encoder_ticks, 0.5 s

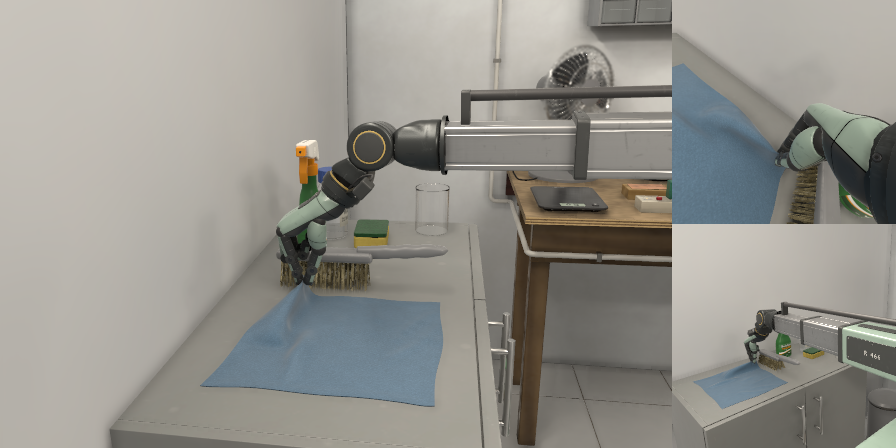R joints 5 88 151 151 6 -52 -10, 858 -46 46, 0 0 -100, 100 4 0, 0, tips 15 40 125, 16 53 126, 6 44 68, -10 40 60. Torso joints 558. Camera 638 828 412, 18 -94 -30, -98 -18 -3
2109,3055,151,151,2115,1459,1937,0,15,40,125,16,53,126,6,44,68,-10,40,60,558

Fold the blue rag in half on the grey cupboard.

2122,3124,115,115,2119,1387,1931,0,17,61,117,20,31,117,6,44,63,-10,41,57,558
